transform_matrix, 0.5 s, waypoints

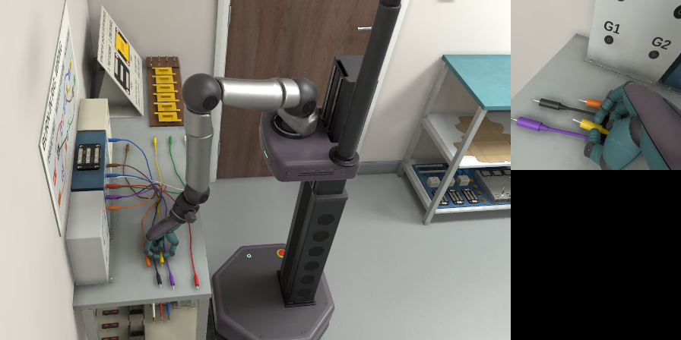R 478 242 2, -1 42 -91, 100 1 0, 1, tips 18 34 106, 19 56 108, 7 44 68, -10 40 60, -21 40 54. Base. Camera 494 1208 1295, -20 -70 -68, -98 17 11
matrix: -0.008 1.000 -0.006 0.478 0.907 0.009 0.422 0.242 0.422 -0.002 -0.907 0.002; gripper: 0.001; thumb: 0.018 0.034 0.106; index: 0.019 0.056 0.108; middle: 0.007 0.044 0.068; ring: -0.010 0.040 0.060; little: -0.021 0.040 0.054
base: 0.000 0.000 0.000

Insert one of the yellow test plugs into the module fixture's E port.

matrix: -0.008 1.000 -0.005 0.481 0.906 0.009 0.422 0.243 0.422 -0.002 -0.906 -0.001; gripper: 0.000; thumb: 0.018 0.038 0.105; index: 0.019 0.052 0.106; middle: 0.007 0.044 0.067; ring: -0.010 0.040 0.059; little: -0.021 0.040 0.053
